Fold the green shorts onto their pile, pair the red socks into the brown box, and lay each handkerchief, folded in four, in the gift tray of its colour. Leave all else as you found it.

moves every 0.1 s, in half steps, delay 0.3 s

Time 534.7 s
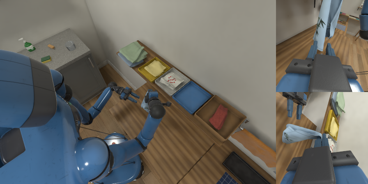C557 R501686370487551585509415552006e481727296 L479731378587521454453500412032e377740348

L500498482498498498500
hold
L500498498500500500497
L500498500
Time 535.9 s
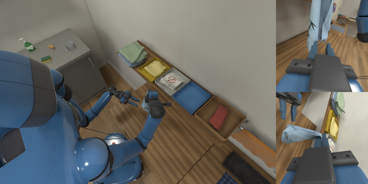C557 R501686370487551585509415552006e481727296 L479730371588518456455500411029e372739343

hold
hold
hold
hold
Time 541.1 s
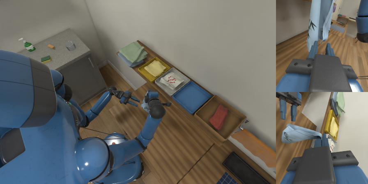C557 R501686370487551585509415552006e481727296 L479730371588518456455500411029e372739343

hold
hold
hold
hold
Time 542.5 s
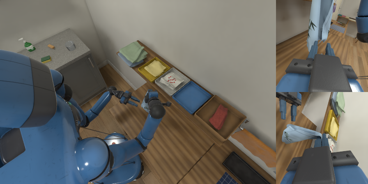C557 R501686370487551585509415552006e481727296 L479730371588518456455500411029e372739343

hold
hold
hold
hold
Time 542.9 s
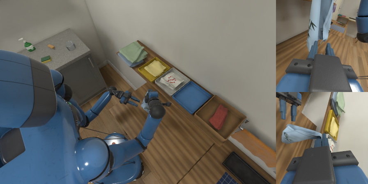C557 R501686370487551585509415552006e481727296 L479730371588518456455500411029e372739343

hold
hold
hold
hold
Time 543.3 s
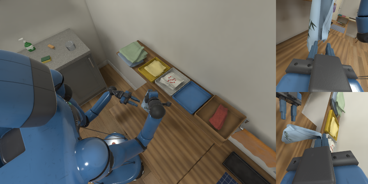C557 R501686370487551585509415552006e481727296 L479730371588518456455500411029e372739343

hold
hold
hold
hold
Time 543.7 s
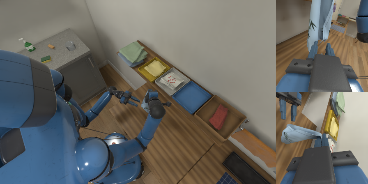C557 R501686370487551585509415552006e481727296 L479730371588518456455500411029e372739343

hold
hold
hold
hold
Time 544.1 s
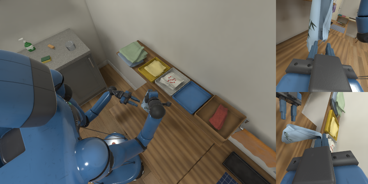C557 R501686370487551585509415552006e481727296 L479730371588518456455500411029e372739343

hold
hold
hold
hold
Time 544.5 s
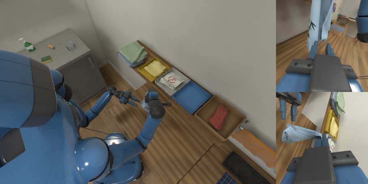C557 R501686370487551585509415552006e481727296 L479730371588518456455500411029e372739343

hold
hold
hold
hold
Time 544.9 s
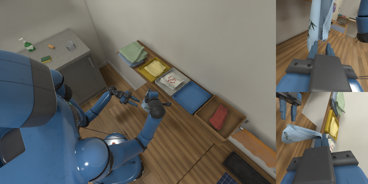C557 R501686370487551585509415552006e481727296 L479730371588518456455500411029e372739343

hold
hold
hold
hold
hold
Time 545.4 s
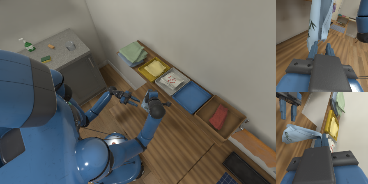C557 R501686370487551585509415552006e481727296 L479730371588518456455500411029e372739343

hold
hold
hold
hold
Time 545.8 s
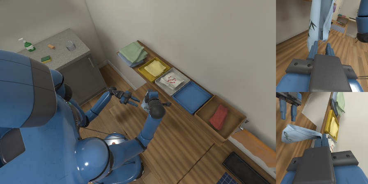C557 R501686370487551585509415552006e481727296 L479730371588518456455500411029e372739343

hold
hold
hold
hold
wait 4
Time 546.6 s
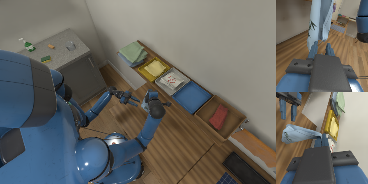C557 R501686370487551585509415552006e481727296 L479730371588518456455500411029e372739343

hold
hold
hold
hold
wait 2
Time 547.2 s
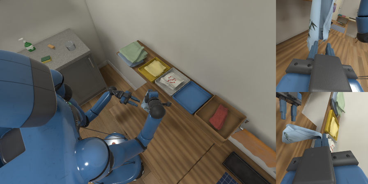C557 R501686370487551585509415552006e481727296 L479730371588518456455500411029e372739343

hold
hold
hold
L500500500500506500500
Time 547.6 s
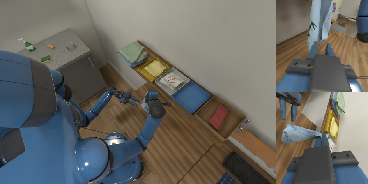C557 R501686370487551585509415552006e481727296 L479730371588518456455500411029e372739343

L502502502500512498500
L503504504500516498500
L501504504498518500500
L501502504498518500500
L501504504500520500500
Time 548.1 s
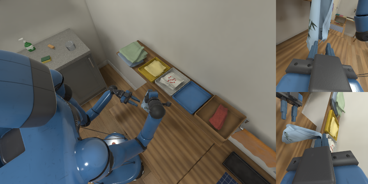C557 R501686370487551585509415552006e481727296 L480731371585517451450501413029e374740345

L501504504500520500500
L501502504500520500495
L499502504500516500500
L501502504500512500500
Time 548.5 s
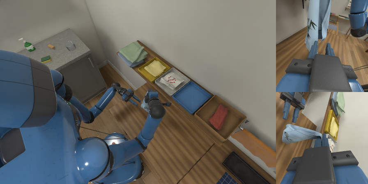C557 R501686370487551585509415552006e481727296 L480732372577517439438500422029e380740351

L502502498500508500505
L505500493
L508500489502502500500
L510500487502504500500
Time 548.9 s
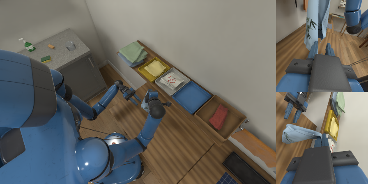C557 R501686370487551585509415552006e481727296 L480732373570516430429500429026e385739356

L512502485500504500500
L512502487500504500500
L510500487
L510500487500502500500
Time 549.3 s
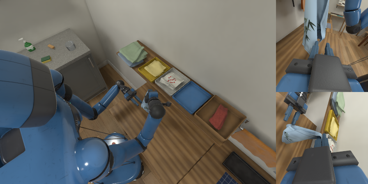C557 R501686370487551585509415552006e481727296 L482732371568517429428500431024e386739357

L510502487500504500500
L510502487500504500500
L509502489
L507500493500502500500
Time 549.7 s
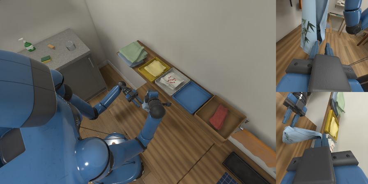C557 R501686370487551585509415552006e481727296 L485733368566517427426500433024e388739358

L503500496
hold
hold
hold
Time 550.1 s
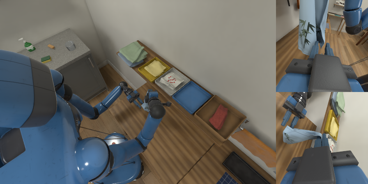C557 R501686370487551585509415552006e481727296 L487733366565517426425500434024e389739358

hold
hold
hold
hold
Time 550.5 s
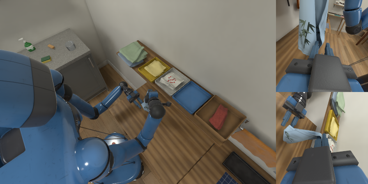C557 R501686370487551585509415552006e481727296 L486733366565517426425500434024e389739358

hold
hold
hold
hold
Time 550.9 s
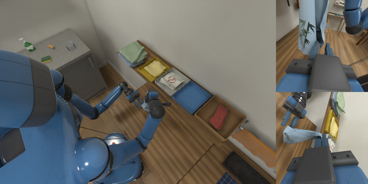C557 R501686370487551585509415552006e481727296 L486733366565517426425500434024e389739358

hold
hold
hold
hold
hold
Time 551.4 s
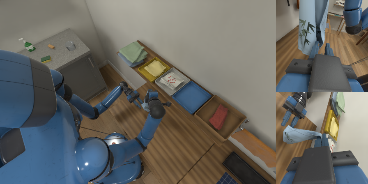C557 R501686370487551585509415552006e481727296 L486733366565517426425500434024e389739358

hold
hold
hold
hold
hold
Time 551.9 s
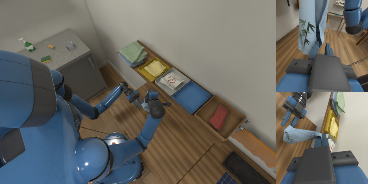C557 R501686370487551585509415552006e481727296 L486733366565517426425500434024e389739358

hold
hold
hold
hold
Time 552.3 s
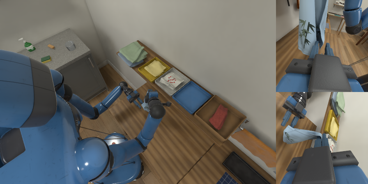C557 R501686370487551585509415552006e481727296 L486733366565517426425500434024e389739358

hold
hold
hold
hold
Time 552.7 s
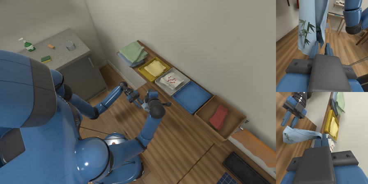C557 R501686370487551585509415552006e481727296 L486733366565517426425500434024e389739358

hold
hold
hold
hold
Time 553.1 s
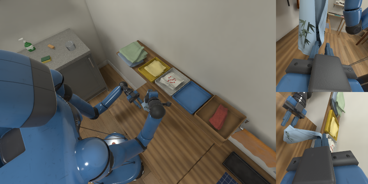C557 R501686370487551585509415552006e481727296 L486733366565517426425500434024e389739358

hold
hold
L502500498500500500494
L502500498500500500488
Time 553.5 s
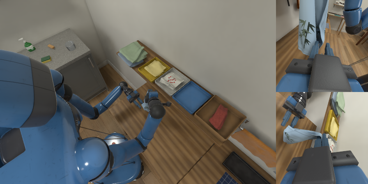C557 R501686370487551585509415552006e481727296 L486733366565517426425500434024e389739358

hold
L502500498500500500491
hold
L502500498500500500495
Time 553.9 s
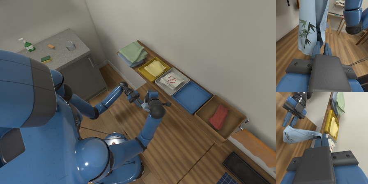C557 R501686370487551585509415552006e481727296 L487733366565517426425500434012e389739358

hold
hold
hold
hold
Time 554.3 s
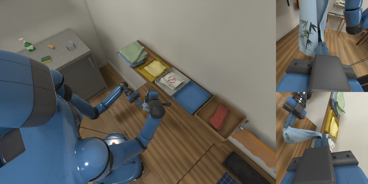C557 R501686370487551585509415552006e481727296 L487733365565517426424500434002e389739358

hold
hold
hold
hold
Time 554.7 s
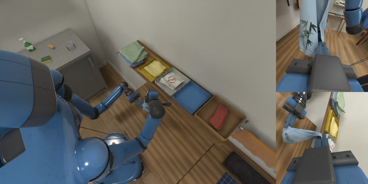C557 R501686370487551585509415552006e481727296 L487733365565517426424500434002e389739358

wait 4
R502502498500502500500 L499500504504498501500
R504506497498506500500 L497498508510496501500
R507510493498510500500 L496498514516494500500
R509512489498512500500 L495498520522494499500
R512516487498516500500 L493498523528492500500
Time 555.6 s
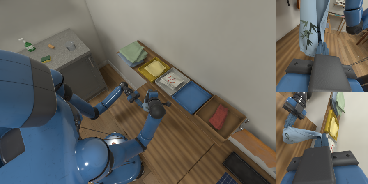C557 R501687370488551585509415552006e481727296 L487734366565518426425501434002e389739358

R512520487496518499500 L495496526530490500500
R511520489496518501500 L494494528530490500500
R511520489498516502500 L494494528530490500500
R512522487498516500500 L495494526530490500500
